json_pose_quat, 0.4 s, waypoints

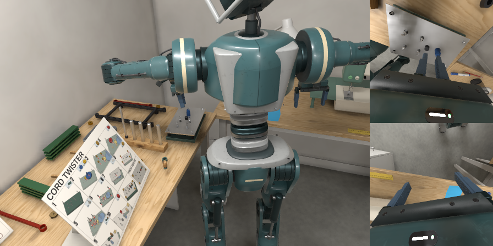R 273 -332 149, 0 0 -100, 0 100 0, 110. L 392 236 132, -3 -16 -99, 98 -19 0, 20. Base. Camera -903 210 869, 84 2 -55, -3 -100 -7
{"right": {"position": [0.273, -0.332, 0.149], "rotation": [0.001, 0.000, 1.000, 0.000], "gripper": 0.110}, "left": {"position": [0.392, 0.236, 0.132], "rotation": [0.053, 0.767, 0.636, -0.063], "gripper": 0.020}, "base": [0.000, 0.000, 0.000]}

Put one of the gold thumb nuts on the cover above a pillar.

{"left": {"position": [0.461, 0.285, 0.136], "rotation": [0.042, 0.600, 0.798, -0.033]}}
